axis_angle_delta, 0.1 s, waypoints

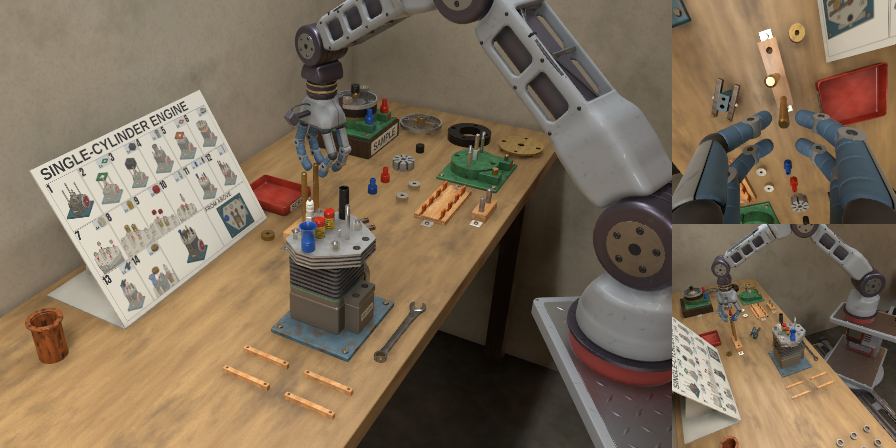R 713 -519 134, 1 0 -100, 67 -74 1, 25, tips 19 -21 146, 18 21 147, -18 21 146, -18 -21 146. Base. Camera 755 753 761, -5 -85 -52, -100 6 0

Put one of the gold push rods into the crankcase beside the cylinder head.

position: 0.0 0.0 0.0; rotation: -0.55 0.50 -0.67 0.7; gripper: 1.4; thumb: 0.0 0.6 0.0; index: 0.0 -0.6 0.0; middle: 0.0 -0.4 0.0; ring: 0.0 0.4 0.0
base: 0.0 0.0 0.0
